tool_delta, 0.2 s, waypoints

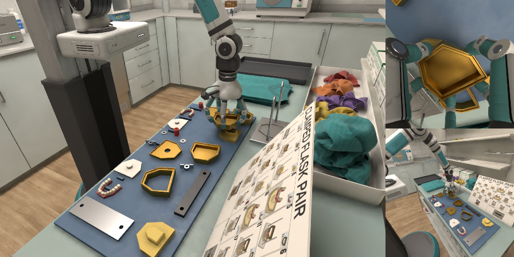R 105 426 721, 1 100 -1, 29 1 96, 86, tips 0 -52 146, 48 -17 146, 28 42 146, -28 42 146, -47 -17 146. Base. Camera 496, -2 54 84, 100 4 0

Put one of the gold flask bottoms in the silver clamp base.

R460510500499499549485t500523494i471515490m498467491r502467491l529514490
